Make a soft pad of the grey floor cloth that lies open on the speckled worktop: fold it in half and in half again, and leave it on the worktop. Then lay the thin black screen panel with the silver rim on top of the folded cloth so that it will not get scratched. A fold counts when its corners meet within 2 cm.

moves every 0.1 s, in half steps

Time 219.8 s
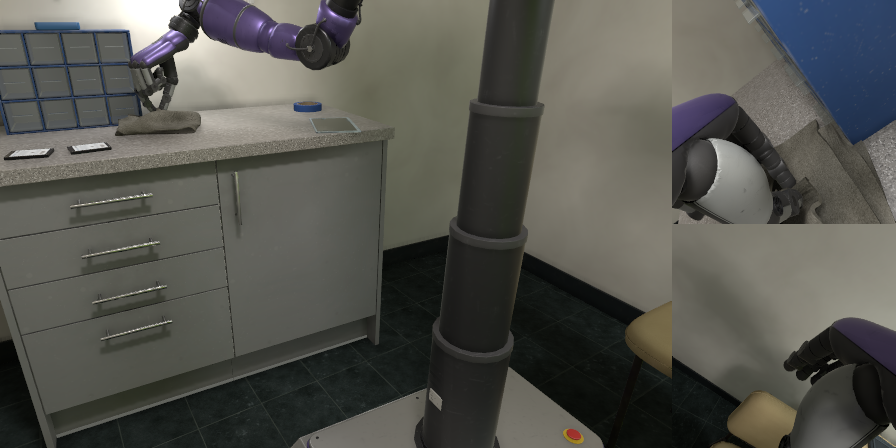C523 R714473561500600500589500546168t526482716i537682718m507683719r478684713l451681680e728446443 L359560641500600500589500546000t528430715i529403717m511421609r483425598l462427589e491511594

L479496512500506500500
L474496512499506498500
L474496512500506500500
L475496514501506502500
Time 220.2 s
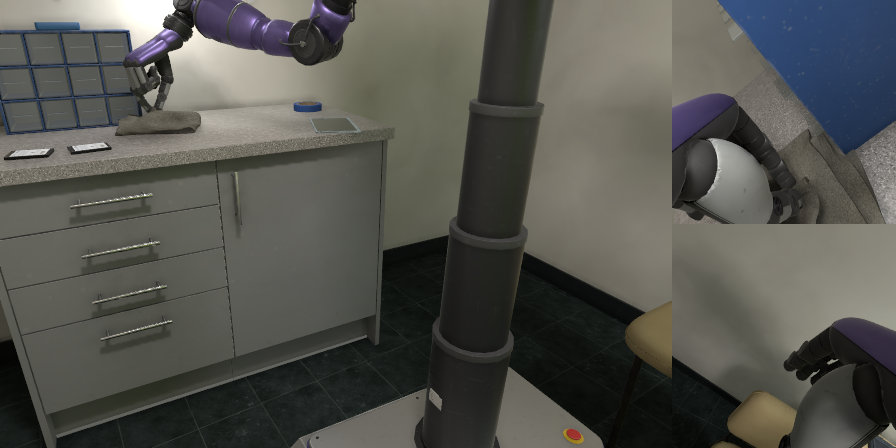C523 R714473561500600500589500546168t526482716i537682718m507683719r478684713l451681680e728446443 L355560643501600500591500542000t528430715i529403717m511421609r483425598l462427589e486508595

L477498513501504502500
L476500511501504502500
L474502512501506502500
L475504514501506502500
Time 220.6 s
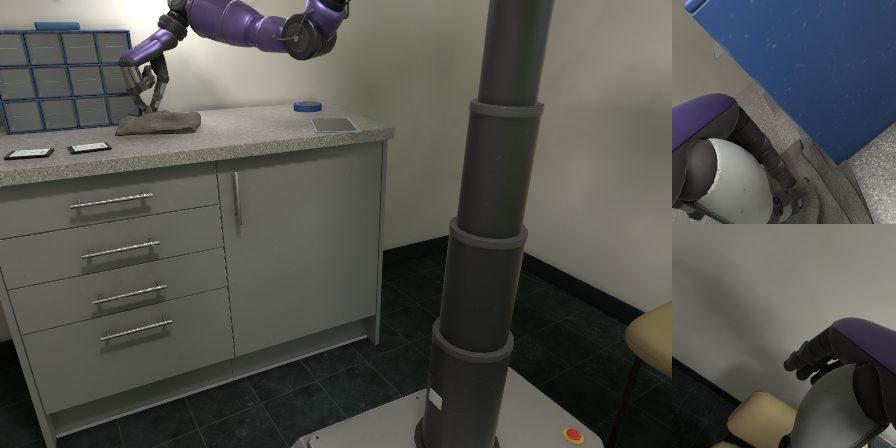C523 R714473561500600500589500546168t526482716i537682718m507683719r478684713l451681680e728446443 L350560647501600500592499539000t528430715i529403717m511421609r483425598l462427589e481505596

L479504512500506503500
L486502505
hold
hold
